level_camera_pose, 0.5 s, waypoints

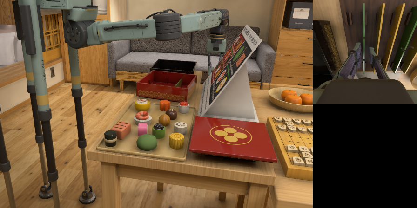R 278 337 1290, 0 100 0, 98 0 -20, 20. Base. Camera 1133, 1 37 93, 100 -2 0
R569584573500600500598500480020 B500500500

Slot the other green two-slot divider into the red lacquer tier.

R569585573500600500598500480020
